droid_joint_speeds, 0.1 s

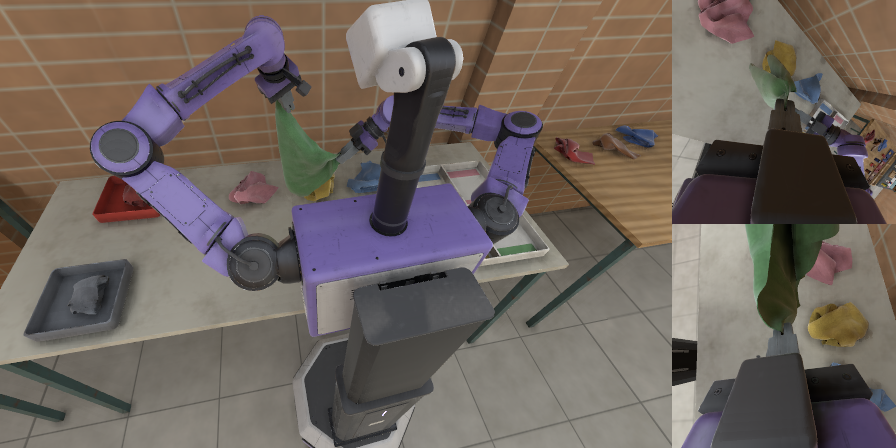R joints 107 47 74 105 -32 -57 -32, 494 -30 1050, 0 71 -70, 100 -1 0, 2. L joints 133 45 83 103 -39 -100 117, 497 123 1243, 41 -20 -89, 37 -85 36, 3. Torso joints 754. Base. Camera -283 189 1667, 63 -17 -76, -23 -97 3

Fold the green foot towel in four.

[0.28, 0.11, -0.08, 0.11, -0.03, -0.40, 0.32, 1.00, -0.04, 0.10, -0.11, 0.00, 0.26, 0.03, 0.34, 1.00, 0.006, 0.000, 0.000, 0.00]
